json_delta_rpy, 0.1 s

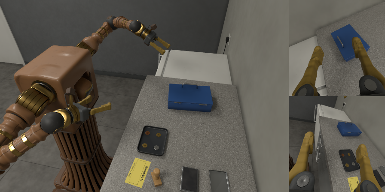R 318 -184 267, 37 89 -25, 93 -35 10, 100. L 519 309 298, 86 -17 -48, -19 -98 1, 69. Camera 655 -760 814, -18 76 -63, 97 23 -1

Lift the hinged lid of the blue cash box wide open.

{"left": {"position": {"x": 15.7, "y": -3.0, "z": -19.0}, "rotation": {"roll": -0.2, "pitch": 1.6, "yaw": 2.6}, "grip": 0.60}}
